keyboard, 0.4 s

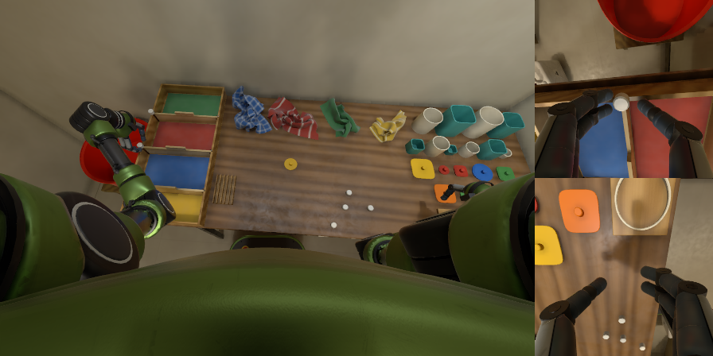R 609 710 171, 0 100 0, 2 0 -100, 45, tips 0 -32 146, 12 30 147, -12 30 147. L -516 756 443, -6 100 -8, 27 9 96, 32, tips 0 27 146, 12 -22 146, -12 -22 146. Base. Head 0 69. Camera 836, 0 93 36, 100 0 0

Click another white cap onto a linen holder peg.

L> d1 r13 s1 x3 thumb 0 -7 -2
